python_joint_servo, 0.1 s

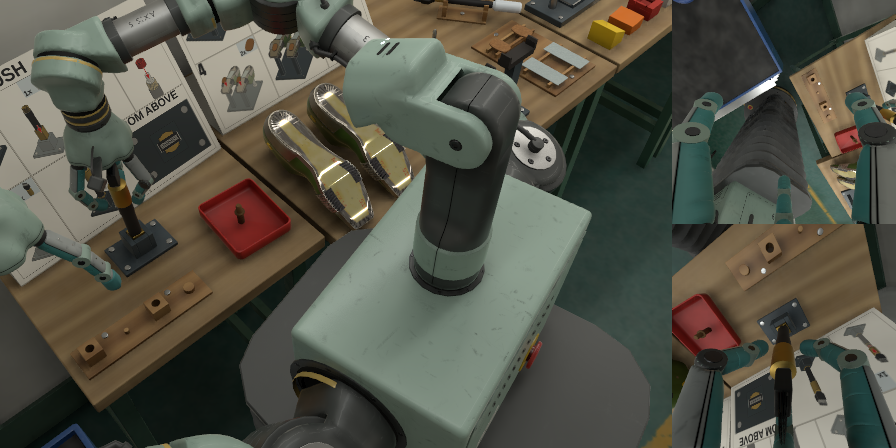R joints 110 8 -111 74 -94 94 -165, 556 -14 143, 0 0 -100, 96 29 0, 42, tips 0 -29 146, 25 15 147, -25 14 147. L joints 119 46 -83 112 -111 137 8, 386 219 308, -1 -1 -100, 97 -23 0, 142, tips 0 82 147, 71 -41 147, -71 -41 146. Torso joints 337. Base. Camera -93 349 895, 36 -51 -78, -83 -56 -1
right.servo_j([1.917, 0.138, -1.945, 1.292, -1.644, 1.639, -2.879])
right.gripper.move(0.042)
right.move_thumb(0.000, -0.029, 0.146)
right.move_index(0.025, 0.015, 0.147)
right.move_middle(-0.025, 0.014, 0.147)
left.servo_j([2.084, 0.805, -1.441, 1.960, -1.929, 2.386, 0.135])
left.gripper.move(0.142)
left.move_thumb(0.000, 0.082, 0.147)
left.move_index(0.071, -0.041, 0.147)
left.move_middle(-0.071, -0.041, 0.146)
torso.move(0.337)
base.move(0.000, 0.000, 0.000)

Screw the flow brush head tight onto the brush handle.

right.servo_j([1.918, 0.138, -1.946, 1.292, -1.643, 1.639, -2.883])
right.gripper.move(0.037)
right.move_thumb(0.000, -0.025, 0.146)
right.move_index(0.021, 0.012, 0.147)
right.move_middle(-0.021, 0.012, 0.147)
left.move_thumb(0.000, 0.082, 0.146)
left.move_index(0.071, -0.041, 0.146)
